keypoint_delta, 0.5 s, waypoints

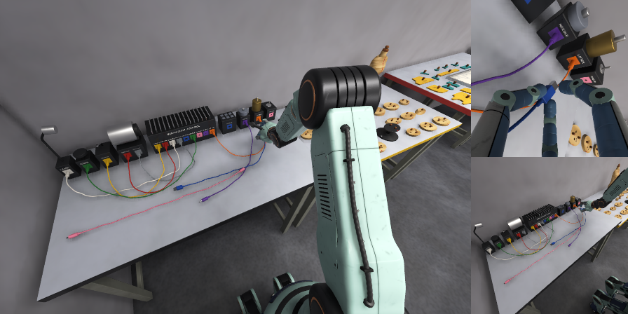R 135 593 701, -16 59 79, 79 -40 46, 19, tips 0 -13 146, 20 11 147, -14 9 146. Base. Camera 681, 0 75 67, 100 0 0

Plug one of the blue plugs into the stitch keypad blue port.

R408517530467495485435505481t500505498i500500500m506493496
